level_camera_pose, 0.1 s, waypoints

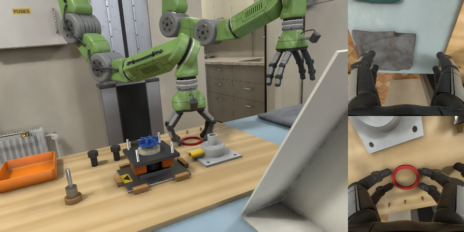R 28 260 718, 0 100 0, -99 0 -16, 59, tips 18 -38 140, 18 37 139, -18 37 138, -18 -38 140. L 366 127 836, 0 100 0, -91 0 -41, 126, tips 18 74 147, 18 -74 147, -18 -74 147, -18 74 147. Base. Camera 280, -2 25 97, 100 9 0
R507565429500600500401500484059t500500500i500500500m500500500r500500500 L591532459500600500409500459126t500500500i500500500m500500500r500500500 B500500500

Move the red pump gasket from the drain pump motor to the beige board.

R507563429500600500401500486060t500499500i500501501r500496501
